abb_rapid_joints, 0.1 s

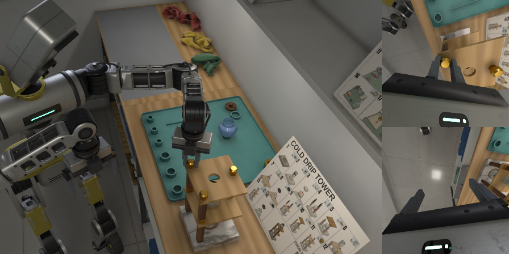R joints 105 11 -75 86 -76 109 -101, 403 4 361, 0 0 -100, 0 100 0, 110. L joints 94 54 -75 92 93 -107 -12, 465 296 289, 0 -1 -100, 77 64 0, 25. Torso joints 438. Base. Camera 1059 -234 1205, -54 48 -69, 63 77 4
T_ROB_R: MoveAbsJ [105.0,10.8,-74.8,85.9,-75.8,108.5,-100.6], vmax, fine, tool0;
T_ROB_R: g_MoveTo 110.0;
T_ROB_L: MoveAbsJ [93.9,54.4,-75.4,92.1,93.4,-107.2,-11.8], vmax, fine, tool0;
T_ROB_L: g_MoveTo 24.7;
Set_torso [438.3];
Set_base [0.0,0.0,0.0];

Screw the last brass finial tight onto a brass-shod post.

T_ROB_R: MoveAbsJ [105.1,10.7,-74.8,85.7,-75.8,108.6,-100.7], vmax, fine, tool0;
T_ROB_L: MoveAbsJ [94.2,54.2,-76.6,91.8,93.4,-107.0,-39.8], vmax, fine, tool0;
T_ROB_L: g_MoveTo 0.0;
